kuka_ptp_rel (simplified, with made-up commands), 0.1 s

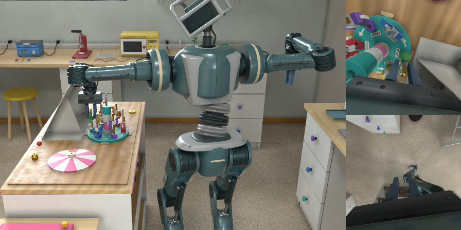R joints 76 143 -65 138 -70 92 -92, 123 -461 280, 0 0 -100, -100 -1 0, 24. L joints 77 95 -94 108 -95 74 1, 326 489 109, -1 1 -100, 23 97 0, 23. Torso joints 388. Base. Camera -1608 561 887, 90 -23 -38, -24 -97 0

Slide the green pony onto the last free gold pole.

L: PTP_REL {A1 0.61, A2 0.53, A3 1.09, A4 0.44, A5 0.54, A6 1.62, A7 -0.21}
L: GRIP(30.5)
